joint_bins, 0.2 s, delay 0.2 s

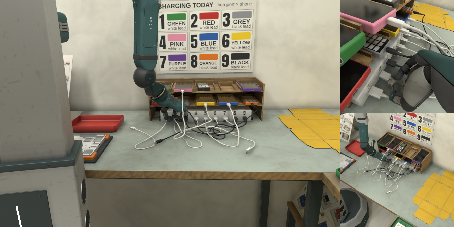R joints 67 75 109 -43 48, 282 -427 838, 48 1 -87, -24 -96 -15, 1, tips 15 35 106, 18 58 109, 6 45 63. Torso joints 854. Base. Camera -742 -262 1178, 95 -14 -29, -15 -99 -3

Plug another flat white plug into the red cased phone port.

130 127 130 127 127 0 128 128 128 128 128 128 128 128 128 128 128 128 128
